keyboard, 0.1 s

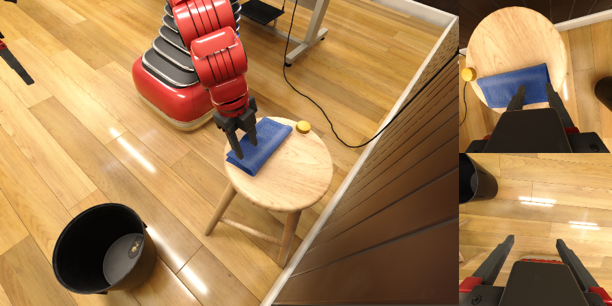R -521 403 500, 0 100 0, -75 0 66, 80. L 62 446 311, 29 96 -3, -70 19 -69, 37. Camera 957, 4 83 55, 100 -5 0

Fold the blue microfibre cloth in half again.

L> f8 s4 i1 q2 j2
